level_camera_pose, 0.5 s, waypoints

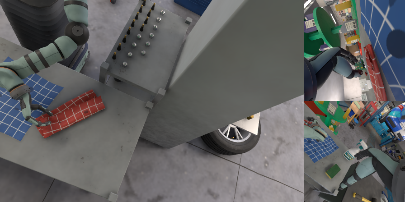R -466 565 566, 0 100 0, -34 0 -94, 81, tips 13 -10 103, 18 89 104, 3 90 105. L -169 834 223, 86 48 -15, 4 23 97, 26, tips 13 -20 104, 17 -59 106, 4 -58 105. Camera 1765, 25 90 36, 96 -27 0
R383641391500600500466500406081t500500500i500500500m500500500 L458709306586548485504523597026t500500500i500500500m500500500

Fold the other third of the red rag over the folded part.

L453702311581556485505520598027t500501500i500499500
